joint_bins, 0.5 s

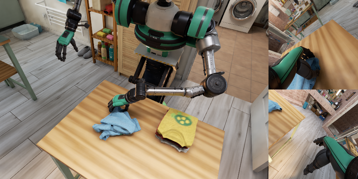R joints 17 146 -53 135 61 4 59, 326 -437 177, 0 0 -100, 100 0 0, 96, tips 15 -12 123, 21 106 124, 4 106 125, -13 107 122, -28 104 102. L joints 59 33 -78 100 70 -49 -20, 418 -37 15, 0 -2 -100, -17 98 -2, 48, tips 16 -18 124, 21 -80 126, 4 -83 125, -12 -82 122, -27 -84 109. Torso joints 246. Base. Camera 922 263 745, -65 -29 -70, -46 89 6

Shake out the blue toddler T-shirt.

128 128 128 128 128 128 128 255 128 128 128 128 128 128 128 128 128 128 128 128 128 128 128 127 130 129 129 129 129 127 46 128 118 126 128 137 127 128 137 127 128 137 128 128 136 128 128 128 128 128
